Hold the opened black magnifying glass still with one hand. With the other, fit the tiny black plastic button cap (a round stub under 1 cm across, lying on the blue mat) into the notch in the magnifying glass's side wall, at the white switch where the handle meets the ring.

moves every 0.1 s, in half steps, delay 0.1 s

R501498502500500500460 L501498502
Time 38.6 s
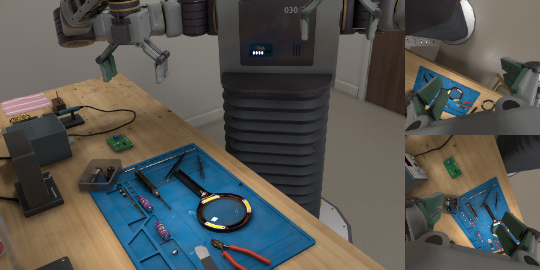C529 R455581463500600500597500476112e404567537 L563563455500600499597500477112e652551462

R504498499500504500460 L500500500502498501500
R509500496499510502460e504494493 L495504495504494499500e494494498
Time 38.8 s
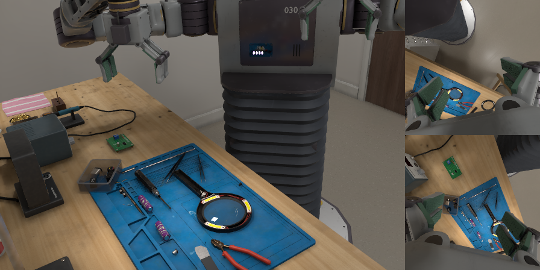C529 R455581463500600500597500475103e404567537 L563563455500600500598500478112e652551462

R517504490498520501460e505482491 L490510485509488498500e492486500
R525510484497532503460e507472490 L484516477513480498500e488482499
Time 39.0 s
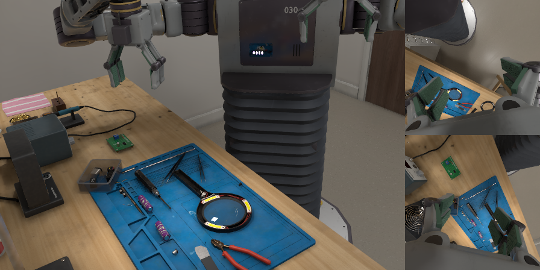C529 R457582462499600499595500469064e405565536 L562564453500600503598500482112e651549462

R535514479495546505468e511462484 L478524469515472498500e485480500
R543518475494556507500e516466473 L472532461519464499500e482476499
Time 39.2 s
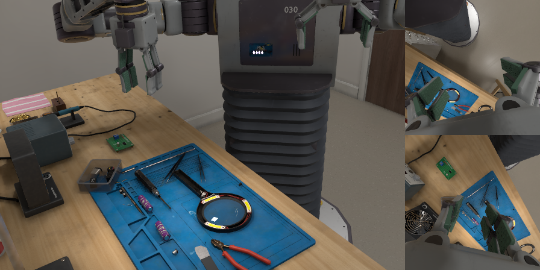C529 R460584460497600498588502453033e406561535 L559567449501600509600500492112e650547462

R548522472494562507500e521466464 L470536454523460500500e477488493
R552526469496568507500e528448460 L467538449524456503500e475506487
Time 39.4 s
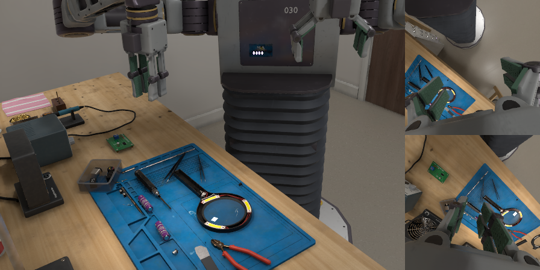C529 R465587456494600497575503434032e408558531 L555571444499598518600500507112e647545462

R554528470495570509500e536434460 L465542446524456505500
R556526472497572510500e546426457 L465542446523454509500
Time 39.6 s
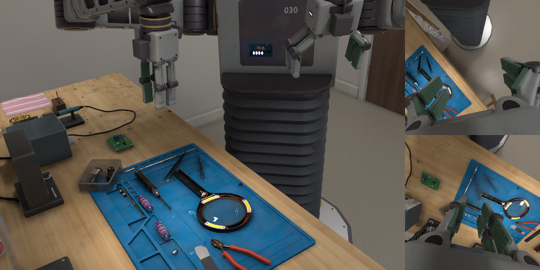C529 R471590453490600499555504417032e412551527 L551576438494596527597499524112e645547460

R558528473497572510500e557424452 L465544446524454511500
R560532473497572510500e567428448 L466546445523452513500
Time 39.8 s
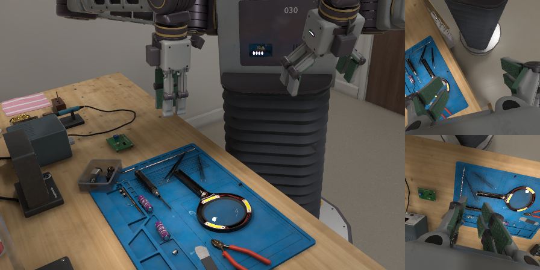C529 R477593449486599502531506405032e418542522 L548581432486593534592500540112e643550458

R562536472499576510500e572452437 L465550442523450515500
R565538471502578509500e572480429 L467550441522450519500
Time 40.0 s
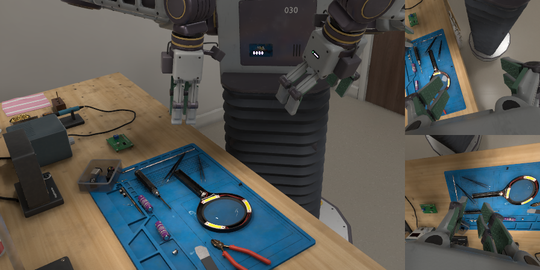C529 R484598446483598506502507400032e425536516 L544586425474589538583499556112e642554456

R569542470504578507500e573498427 L468554439521448521500
R569546470504580507500 L468556439519448522500
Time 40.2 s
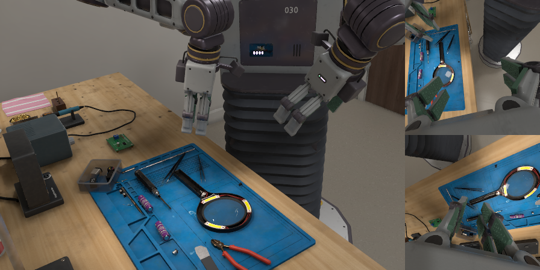C529 R491602442483598513473508404032e433535508 L540592419461583540571499571112e642559456

R568550474504578507500 L469556441516448523500
R559550477505572505500 L475552449512452524500
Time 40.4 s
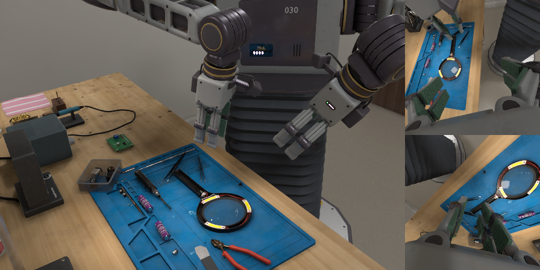C529 R498608439485597520446509417032e441537501 L537599412448577536556499583112e644564456

R551550481505566504500 L479550459510456524500e524560505
R539548486504558501500e531540465 L484546468509460521500e524552509
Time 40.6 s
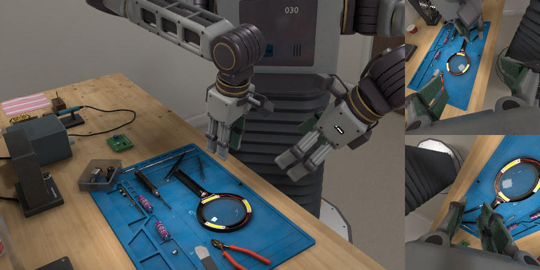C529 R504614436489596526426510433032e446540496 L534605407436571530542500591112e647570456

R527544491504548499500 L490540476505466518500
R515536498502536499500 L494532486502476513500
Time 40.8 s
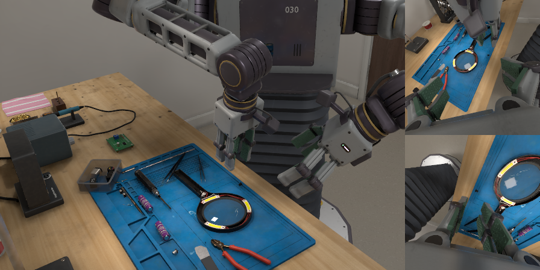C529 R508620435495595531413511451032e448544493 L533611403427565522528500596112e650574458

R506520500500524500500 L495518495501484511500
R501510502500512500500 L498508501
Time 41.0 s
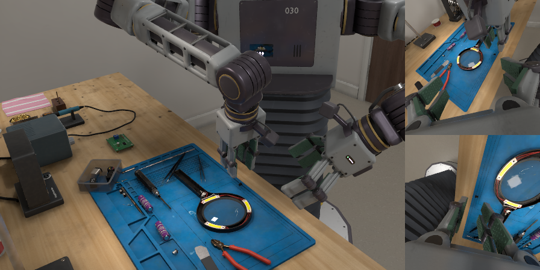C529 R509622435497595531410511458032e448545493 L533613403424562518523500597112e652576459

L499502504499496502500
hold
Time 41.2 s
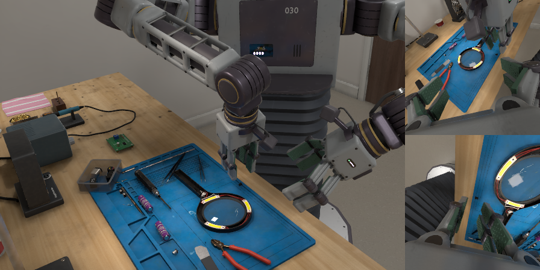C529 R509622435497595531410511459032e448546493 L533613403424562518523500597112e653577459

hold
L499496502
R499498504
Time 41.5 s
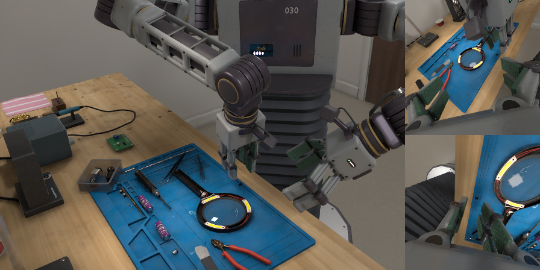C529 R509623435497595531410511458032e448546493 L533613402424562517522500597112e653577459

hold
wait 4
R497494503 L498494506
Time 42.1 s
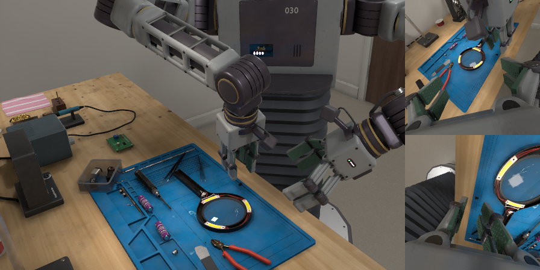C529 R509623435497595531410511458032e448546493 L533613403424562518522500597112e653577459

hold
R499496504
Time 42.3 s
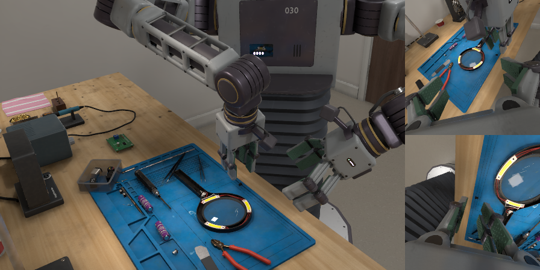C529 R509622435497595531410511458032e448546493 L533613403424562518522500597112e653576459

hold
hold
R496502505501500498484
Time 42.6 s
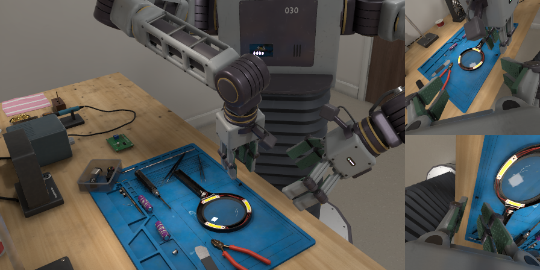C529 R509622435497595531410511458032e448546493 L533613403424562518522500597112e653576459

R495506509
R493514510
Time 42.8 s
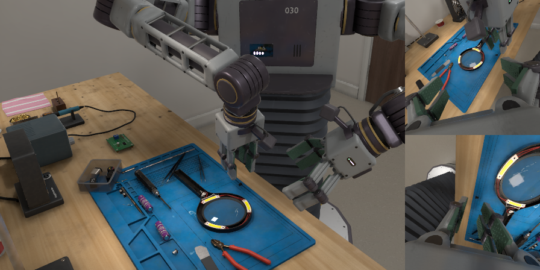C529 R508624436498595532410512458017e447546493 L533613403424562518522500597112e653577459

R492520512501500498500
R493524510
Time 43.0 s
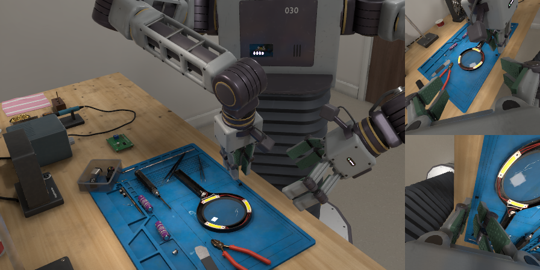C529 R508626437498595532410512458016e446547493 L533613403424562518522500597112e653577459

R495524509501498496500
R496518507
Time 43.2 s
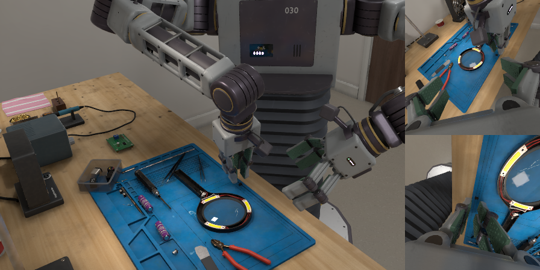C529 R507629437499595532410513458016e445549493 L533613403424562518522500597112e653577459

R497512503
hold
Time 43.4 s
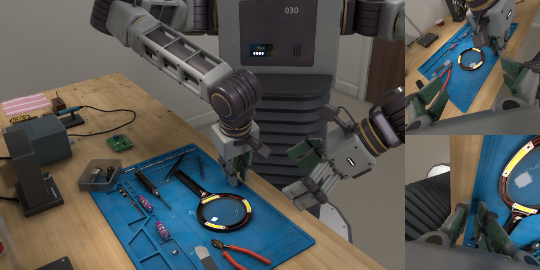C529 R507630438499595532411514458016e445549493 L533613403424562518522500597112e653577459

hold
hold
hold
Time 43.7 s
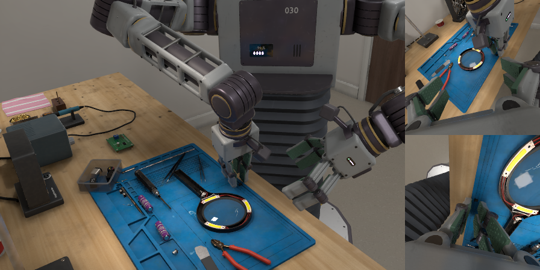C529 R507630438499595532411514458016e445549493 L533613403424562517522500597112e653577459

R499498502500500500491
hold
hold
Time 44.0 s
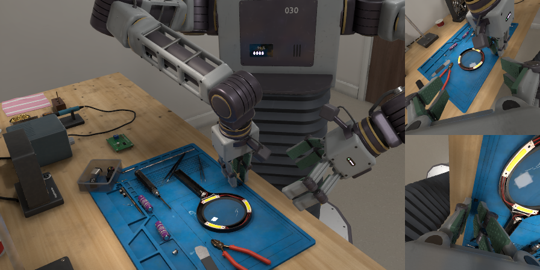C529 R507630437499595532410514458013e445549493 L533613403424562518522500597112e653577459

hold
R499496504
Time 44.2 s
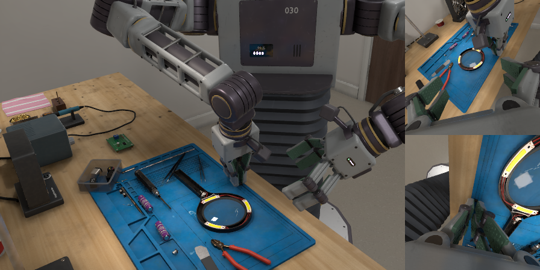C529 R507630438499595532410514458007e445549493 L533613403424562518522500597112e653577459

hold
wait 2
R498486501 L493500504
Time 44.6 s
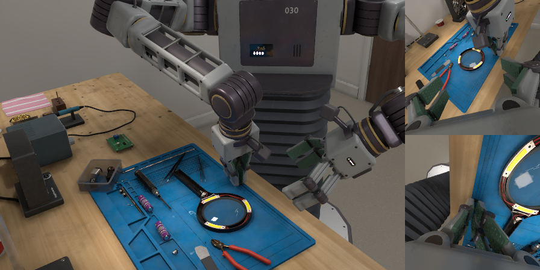C529 R507630438499595532411514458007e445549493 L533613403424562518522500597112e653577459

R492474500499500502500 L486504504
R476464491499502504500 L479510507
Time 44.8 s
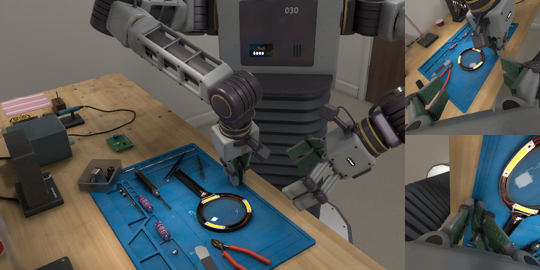C529 R506628437499595532410513458007e445548494 L531613403424562518523500597112e652577459

R459462484496504505500 L473514509
R444468478496504507500 L462520510
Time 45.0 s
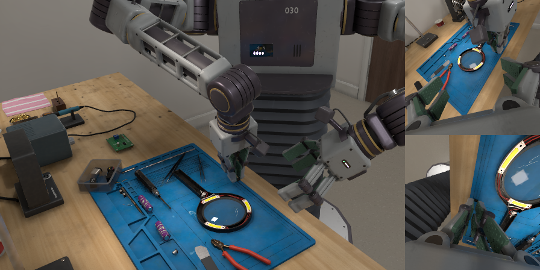C529 R503625436498595532410512458007e444547495 L530615403424562518523500597112e650578458

R434478475497502510500 L455522512
R434492475498502508500 L452526513
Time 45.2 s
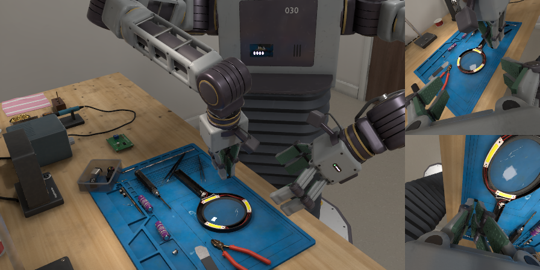C529 R497622433495595530409509459007e442546496 L525617404424562518523500597112e647579457

R440502477496502507500e498502499 L451528513
R459512484496502505500e501504498 L449528512500500500500
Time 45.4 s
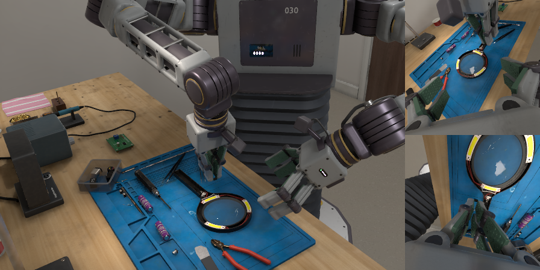C529 R490622430493595530408506460007e441546497 L520621406424562518523500597112e644580456

R479514492497502503500 L451526513
R492510500 L454526514
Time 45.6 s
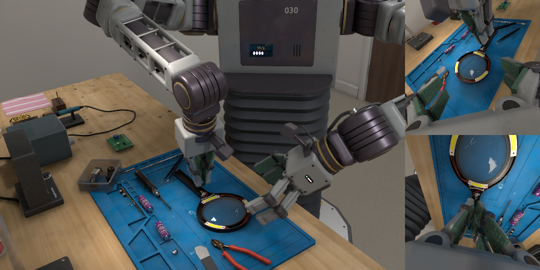C529 R486624429492595529408504461007e441546497 L514624407424562518523500597112e640581454

R498500501499500502500 L457524513
L461520512498502499500
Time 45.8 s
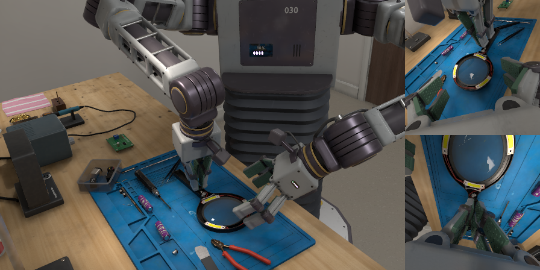C529 R486625428491595529408503461007e441546497 L508628408424562518523500597112e636583453

L468514510
L477510506
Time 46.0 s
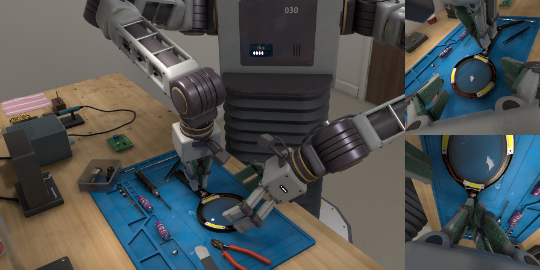C529 R486625428491595529408503461007e441546496 L504630409424562519524500597112e633584452

L486506506
hold
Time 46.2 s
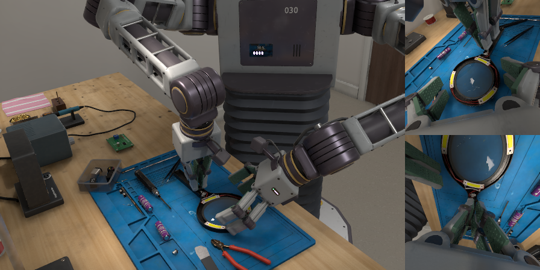C529 R485625428491595529408503461007e441546496 L503631409424562519524500597112e631584452

hold
hold
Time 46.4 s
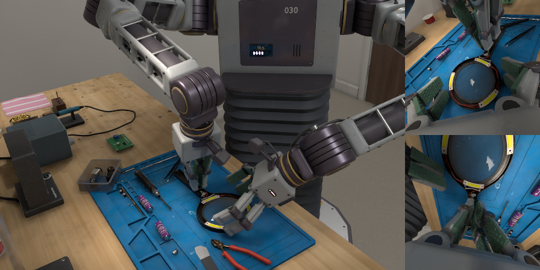C529 R486625428491595529408503461007e441546496 L503631409424562519524500597112e631584452

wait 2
R501498502
L502496501
R501496502
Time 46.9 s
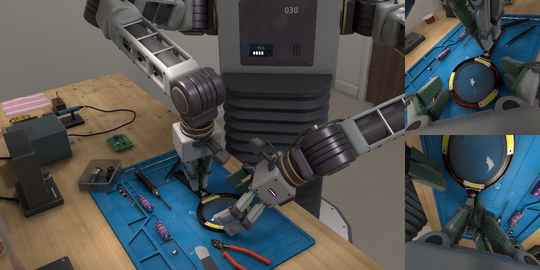C529 R486625428491595529408503461007e441546496 L503631409424562518524500597112e631584452

R501496502
hold
L501498502500500500488
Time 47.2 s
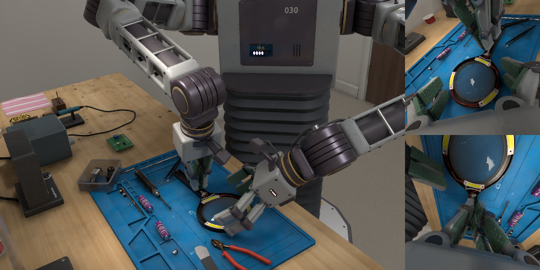C529 R486625428491595529408503461007e441546496 L503631409424562518524500597112e631584452

hold
hold
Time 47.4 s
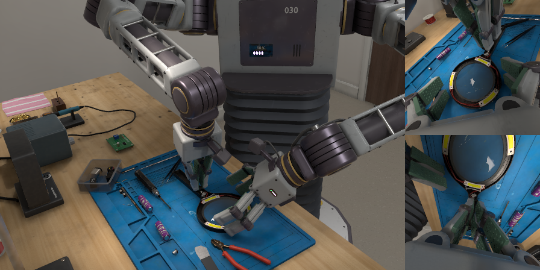C529 R486625428491595529408503461007e441546496 L503631409424562518524500597105e632584452

hold
hold
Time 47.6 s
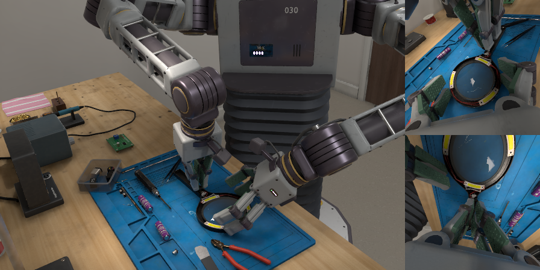C529 R486625428491595529408503461007e441546496 L503631409424562518524500597104e632584452

hold
R499500502
R498504501
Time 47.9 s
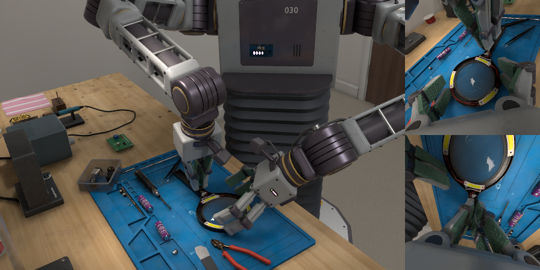C529 R486625428491595529408503461007e441546496 L503631409424562518524500597104e632584452

R496506501
R496508501
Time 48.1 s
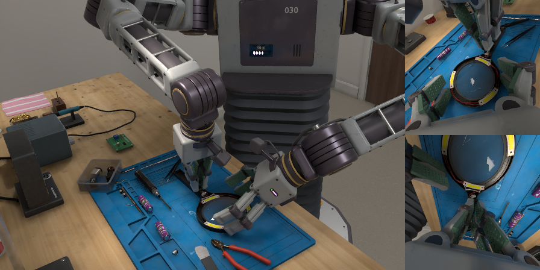C529 R485626428491595529408503461007e441547496 L503631409424562518524500597104e632584452

R498508501
R499506502
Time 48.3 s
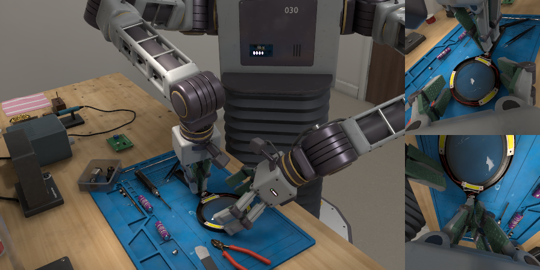C529 R485627428491595529408503461007e441547496 L503631409424562518524500597104e632584452

hold
hold
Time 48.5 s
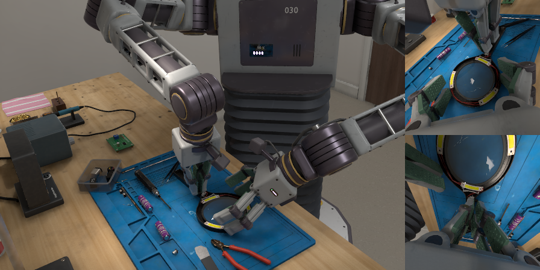C529 R485628428491595529408503461007e441548496 L503631409424562518524500597104e632584452

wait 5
R499498504
R499500504
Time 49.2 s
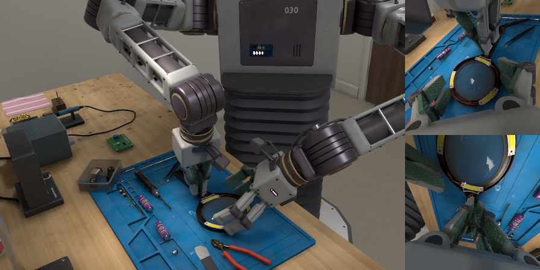C529 R485628428491595529408503461007e441548496 L503631409424562518524500597104e632584452

R499502502
R499504502
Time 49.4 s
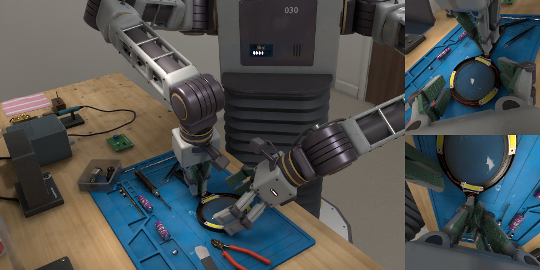C529 R485628428491595529408503461007e441548496 L503631409424562518524500597104e632584452

R499504502
R499502502
